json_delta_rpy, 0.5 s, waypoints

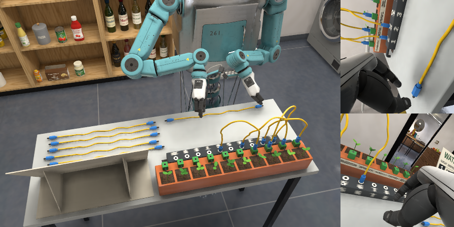R 418 -167 121, 30 7 -95, 84 -48 23, 15, tips 15 26 125, 15 68 125, 6 44 74. L 329 137 50, 4 57 -82, -100 2 -3, 15, tips 15 -26 124, 15 -67 126, 6 -44 74. Base. Camera 1208 -446 987, -68 12 -72, 19 98 -1

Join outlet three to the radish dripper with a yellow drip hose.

{"right": {"position": {"x": -50.3, "y": -68.6, "z": -34.1}, "rotation": {"roll": -24.6, "pitch": 16.3, "yaw": 10.9}, "thumb": {"thumb_x": -0.2, "thumb_y": 0.0, "thumb_z": 0.0}, "index": {"index_x": -0.4, "index_y": -0.2, "index_z": -0.1}, "middle": {"middle_x": 0.4, "middle_y": 0.2, "middle_z": 0.4}}, "left": {"position": {"x": -0.1, "y": 0.0, "z": -0.2}, "thumb": {"thumb_x": 0.2, "thumb_y": -0.1, "thumb_z": 0.0}, "index": {"index_x": -0.3, "index_y": -0.2, "index_z": -0.1}, "middle": {"middle_x": 0.1, "middle_y": -0.3, "middle_z": -0.6}}}
